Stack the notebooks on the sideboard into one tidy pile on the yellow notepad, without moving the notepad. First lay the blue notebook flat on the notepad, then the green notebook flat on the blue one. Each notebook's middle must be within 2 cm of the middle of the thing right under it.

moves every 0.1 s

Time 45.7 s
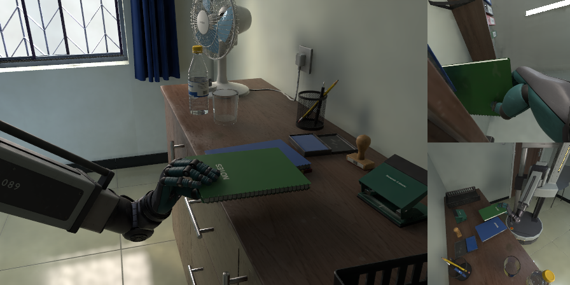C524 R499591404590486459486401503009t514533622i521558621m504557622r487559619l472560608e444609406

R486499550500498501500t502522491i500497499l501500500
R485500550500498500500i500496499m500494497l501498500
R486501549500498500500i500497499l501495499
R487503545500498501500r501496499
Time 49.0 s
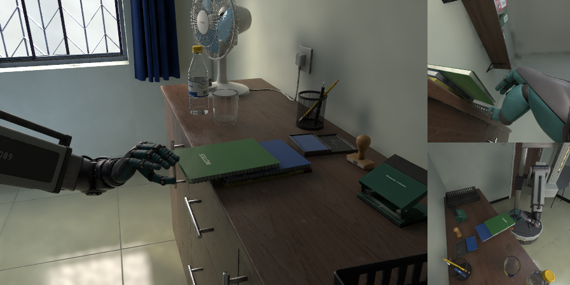C524 R476599427588527460520404480041t515519622i521575623m504575623r488576619l473577607e418598431

R499496502517513524500
R503496502517513524500
R504496502517513523500
R504496501518513523500
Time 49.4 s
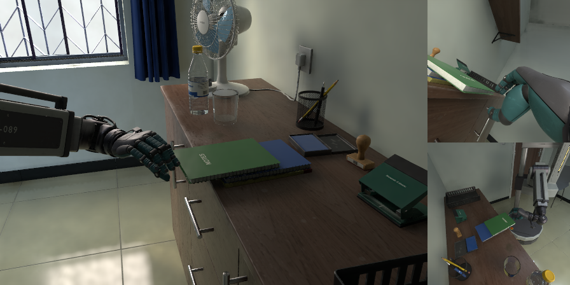C524 R475599428564564457543424451041t515519622i521575623m504575623r488576619l473577607e421578439

R505496501519513522500
R506497500520513521500
R506497500520513520500
R506498500520514519500
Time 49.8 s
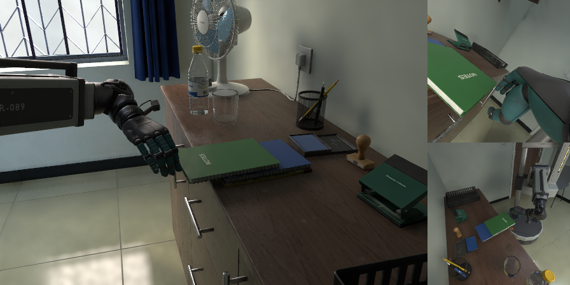C524 R476599428534589471550457425041t515519622i521575623m504575623r488576619l473577607e431560441

R506498500520514519500
R506498500520514519500
R505499499519513517500
R504499499516511514500
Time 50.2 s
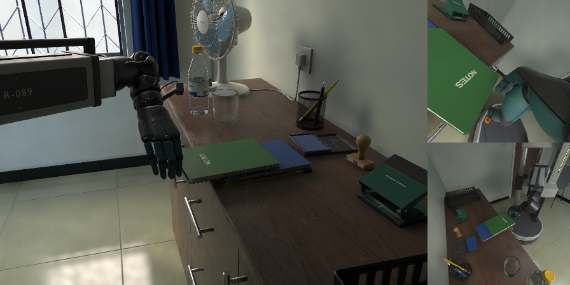C524 R477598429508599491541489409041t515519622i521575623m504575623r488576619l473577607e446548436

R502500499509506508500
hold
R501500501
R501500501
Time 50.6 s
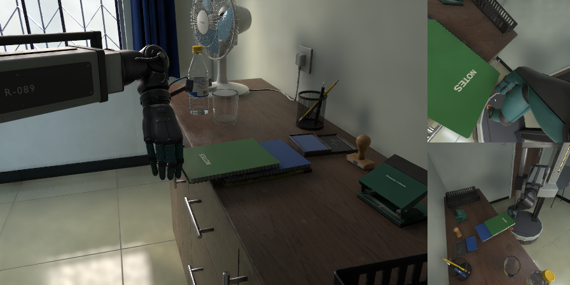C524 R477598429498600503534503406041t515519622i521575623m504575623r488576619l473577607e450545434

hold
Rt500497500i499504500m500497499r500499500
Rt500488502i498514500m500485493r500490498l500495500
Rt500478501i496523497m501474482r501471485l504477497
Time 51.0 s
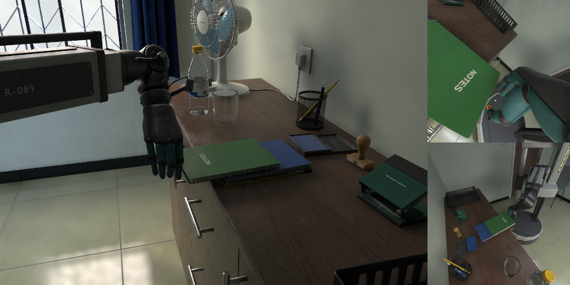C524 R477598429498600503534503406047t515512623i520584623m504566619r488569618l473574607e450545434

Rt501476500i496523496m501471473r503461469l507465484
Rt501482498i497515496m501478476r503471467l507465470
Rt500490498m501487482r502485477l507480472
Rr501496491l504492480
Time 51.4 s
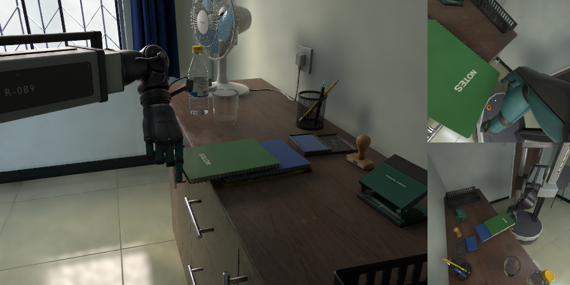C524 R477598429498600503534503406065t515491622i516603619m506538591r491533583l480535580e450545434

Rm500497494r500499497l502497492
R502500501m500499497r500499497
R508500503l501499498
R514500505500501500500r500499497l501499498
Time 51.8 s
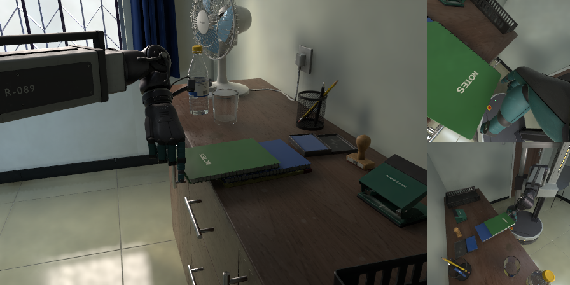C524 R479598430498600502534503406065t515490622i516603619m506536587r491532581l481533573e451545434

R520501508r500499497l501499498
R524501509l501500498
R526500509
R526500509
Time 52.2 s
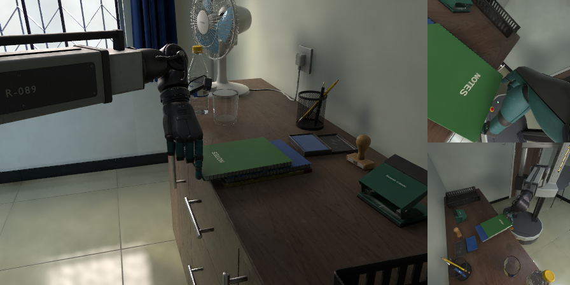C524 R487598433498600502533503406065t514490622i516603619m506536587r491531579l481532571e459545438

R525500509500501499500t501500500r500500499
R524500508
R519500506
R514500505
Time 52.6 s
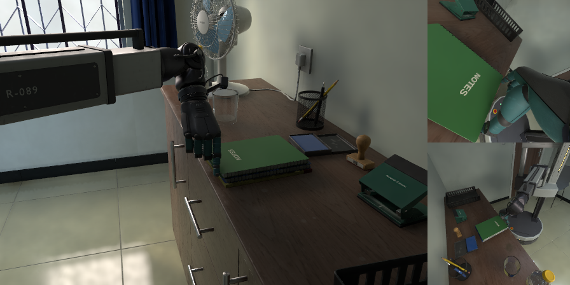C524 R497598436499600502532503405065t514490622i516603619m506536587r491531579l482532571e468545442

R508500503
R501499501
R488491496
R476480492
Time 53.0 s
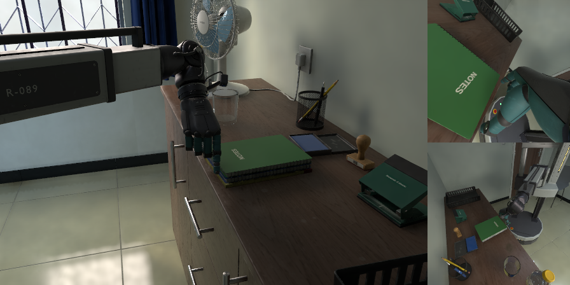C524 R495596436499600503532503405065t515490622i516603619m506536587r491531579l482532571e468544442

R471468490
R473461490
R478463492
R483471495
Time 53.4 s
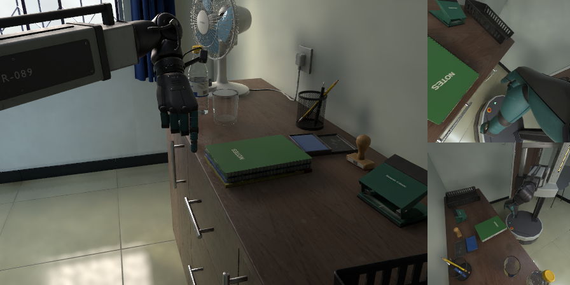C524 R484581432500600503533503406065t515490622i516603619m506536587r491531579l482532571e457532437

R491484498
hold
hold
hold
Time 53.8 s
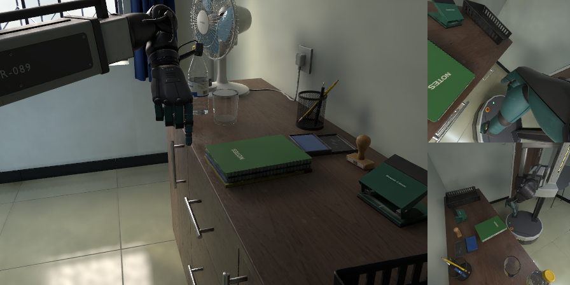C524 R483578431499600503533503405065t515490622i516603619m506536587r491531579l482532571e455529436

hold
hold
hold
hold
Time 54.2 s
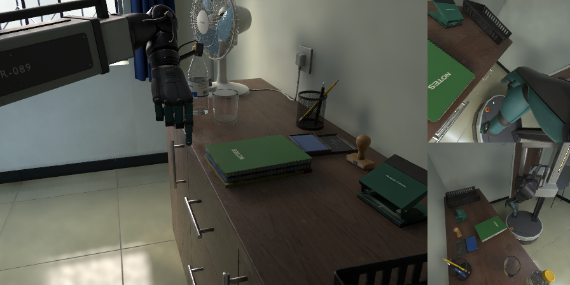C524 R483578431499600502533503405065t515490622i516603619m506536587r491531579l482532571e455529437

hold
hold
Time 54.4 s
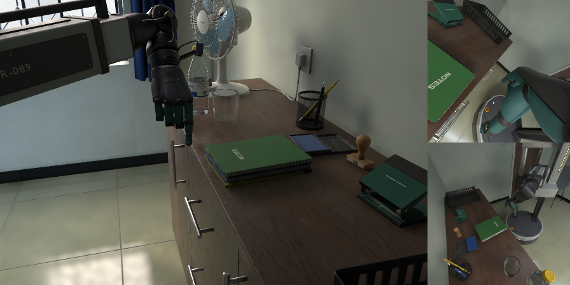C524 R483578431499600502533503405065t515490622i516603619m506536587r491531579l482532571e455529437

R501500500
done
